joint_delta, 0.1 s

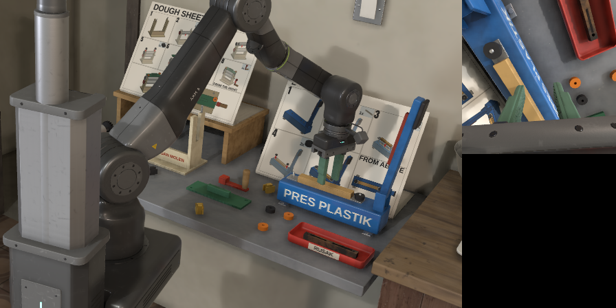R joints 35 49 70 0 61 89, 502 -390 120, 0 0 -100, -83 56 0, 40. Torso joints 461. Base. Camera -1113 -568 866, 88 24 -40, 30 -95 10

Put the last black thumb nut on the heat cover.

R465455588500458450500 B500500500
